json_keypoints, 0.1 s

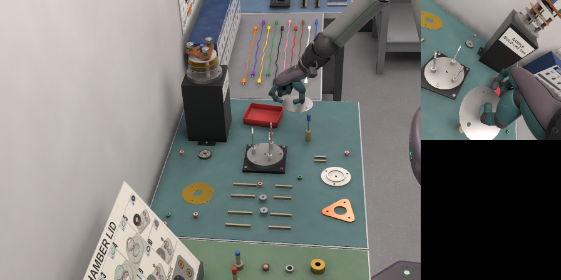R 515 -169 142, 0 1 -100, 100 -4 0, 19, tips 17 23 107, 17 68 108, 6 45 62, -10 43 56, -22 42 51. Base. Camera 308 1378 1180, 23 -77 -60, -97 -23 -8
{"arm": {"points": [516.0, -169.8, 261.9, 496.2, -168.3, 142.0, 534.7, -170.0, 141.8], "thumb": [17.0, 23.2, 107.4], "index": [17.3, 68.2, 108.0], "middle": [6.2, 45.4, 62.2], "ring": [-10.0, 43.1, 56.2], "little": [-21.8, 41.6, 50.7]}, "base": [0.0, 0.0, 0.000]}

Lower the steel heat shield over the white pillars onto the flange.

{"arm": {"points": [539.6, -140.5, 262.3, 528.0, -138.6, 142.3, 551.1, -142.7, 142.3], "thumb": [17.0, 27.3, 105.2], "index": [18.1, 63.1, 106.1], "middle": [6.3, 45.4, 62.1], "ring": [-10.0, 43.2, 56.0], "little": [-21.6, 41.6, 50.6]}, "base": [-0.1, 0.0, 0.000]}
